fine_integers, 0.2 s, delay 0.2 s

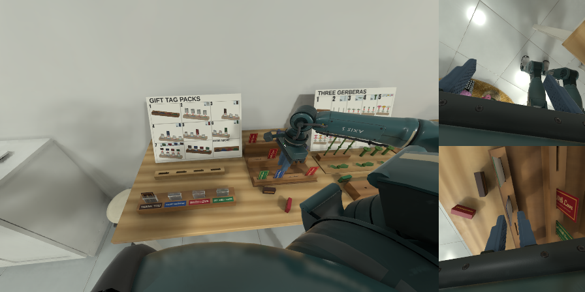R 312 -426 102, 0 0 -100, 93 -38 0, 19. L 352 378 213, 0 0 -100, 0 -100 0, 110. Base. Head -28 42. Camera 103 -39 533, 65 -35 -67, -47 -88 0
31205,-42644,10189,26027,17532,-9,1900,35177,37818,21294,31388,5,38,11000,0,0,0,-4903,7343

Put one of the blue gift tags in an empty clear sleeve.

30968,-42628,8913,26027,17523,-22,1900,35172,37817,21287,31390,4,34,11000,-6,-2,0,-4897,7344
